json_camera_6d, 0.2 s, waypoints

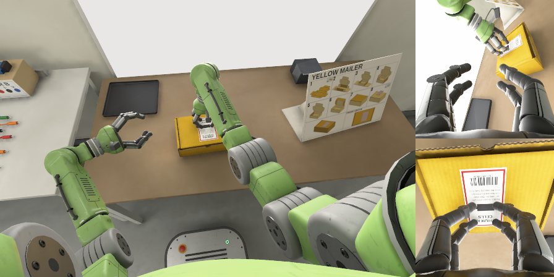R -7 -70 853, 1 50 87, -99 13 -7, 29, tips 19 -22 147, 18 22 147, -18 22 146, -18 -22 147. L -229 -45 714, 75 -45 49, 24 87 42, 50, tips 18 33 147, 18 -33 147, -18 -33 147, -18 33 146. Base. Camera 1536, 0 -50 -87
{"right": {"position": [-0.007, -0.070, 0.853], "rotation": [0.144, 0.856, -0.496, -0.990, 0.127, -0.067], "gripper": 0.029, "thumb": [0.019, -0.022, 0.147], "index": [0.018, 0.022, 0.147], "middle": [-0.018, 0.022, 0.146], "ring": [-0.018, -0.022, 0.147]}, "left": {"position": [-0.229, -0.045, 0.714], "rotation": [0.618, 0.195, -0.762, 0.245, 0.873, 0.422], "gripper": 0.050, "thumb": [0.018, 0.033, 0.147], "index": [0.018, -0.033, 0.147], "middle": [-0.018, -0.033, 0.147], "ring": [-0.018, 0.033, 0.146]}, "base": [0.000, 0.000, 0.000]}

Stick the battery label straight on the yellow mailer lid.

{"right": {"position": [-0.006, -0.065, 0.861], "rotation": [0.143, 0.856, -0.497, -0.990, 0.127, -0.068], "gripper": 0.029, "thumb": [0.019, -0.022, 0.147], "index": [0.018, 0.022, 0.147], "middle": [-0.018, 0.022, 0.146], "ring": [-0.018, -0.022, 0.147]}, "left": {"position": [-0.229, -0.045, 0.715], "rotation": [0.617, 0.195, -0.762, 0.245, 0.873, 0.421], "gripper": 0.050, "thumb": [0.018, 0.033, 0.147], "index": [0.018, -0.033, 0.147], "middle": [-0.018, -0.033, 0.147], "ring": [-0.018, 0.033, 0.146]}, "base": [0.000, 0.000, 0.000]}
